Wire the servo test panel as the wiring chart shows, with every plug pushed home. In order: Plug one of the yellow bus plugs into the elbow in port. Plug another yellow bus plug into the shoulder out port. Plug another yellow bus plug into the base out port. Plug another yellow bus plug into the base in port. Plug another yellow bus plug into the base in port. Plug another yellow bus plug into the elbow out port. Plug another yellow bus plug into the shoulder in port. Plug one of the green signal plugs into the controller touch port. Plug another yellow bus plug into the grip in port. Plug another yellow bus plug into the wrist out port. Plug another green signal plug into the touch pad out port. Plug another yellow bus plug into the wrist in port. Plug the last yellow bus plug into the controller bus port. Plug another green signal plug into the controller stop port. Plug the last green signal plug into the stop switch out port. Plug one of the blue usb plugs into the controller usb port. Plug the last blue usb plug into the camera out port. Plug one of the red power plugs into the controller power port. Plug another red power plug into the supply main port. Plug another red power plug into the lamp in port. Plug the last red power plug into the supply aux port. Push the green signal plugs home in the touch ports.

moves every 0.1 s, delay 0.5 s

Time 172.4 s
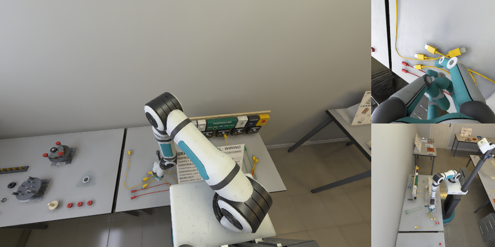C553 R455743332452588497575539446026t500532588i519494647m498491625r488517646l517505604e489586331

R496517503
R500509500
hold
hold
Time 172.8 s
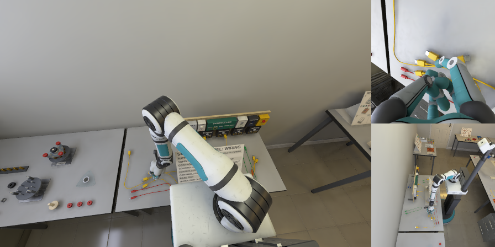C553 R449748335455589497575537445026t500532588i519494647m498491625r488517646l517505604e486591330

Rr500501501
hold
hold
hold
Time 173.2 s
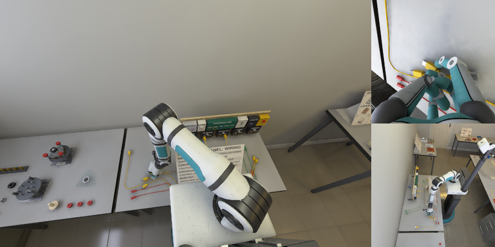C553 R446755337453588497575538445025t500532588i519494647m498491625r488515646l517505604e484599331

hold
R501500501501498501500
R500500502501497501500
hold
hold
